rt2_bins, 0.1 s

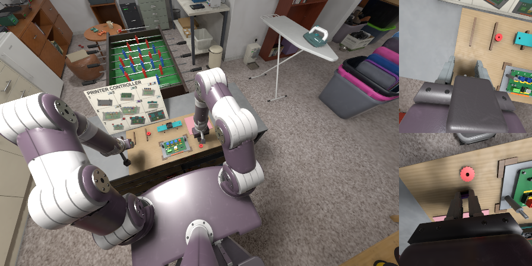R 394 -166 34, 1 0 -100, 0 100 0, 18. L 438 255 132, 48 8 -87, 3 -100 -8, 49. Base. Camera 6 -22 808, 48 -17 -86, -33 -94 0

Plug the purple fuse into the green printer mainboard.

0 128 128 130 128 128 128 254 128 128 128 128 128 128 121 128 128 128
